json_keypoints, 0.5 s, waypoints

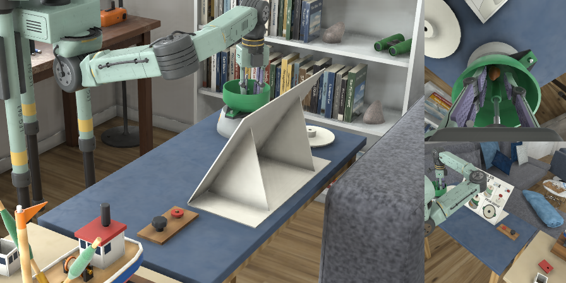R 584 329 126, 0 0 -100, -65 -76 0, 30. Base. Camera 1509 -1378 862, -48 77 -42, 85 53 1
{"arm": {"points": [584.0, 329.3, 245.8, 600.0, 348.0, 125.7, 567.6, 309.7, 125.9]}, "base": [0.0, 0.0, 0.000]}

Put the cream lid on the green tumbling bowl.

{"arm": {"points": [584.9, 329.8, 326.9, 600.8, 348.5, 206.8, 568.4, 310.2, 207.0]}, "base": [-0.1, 0.0, 0.000]}
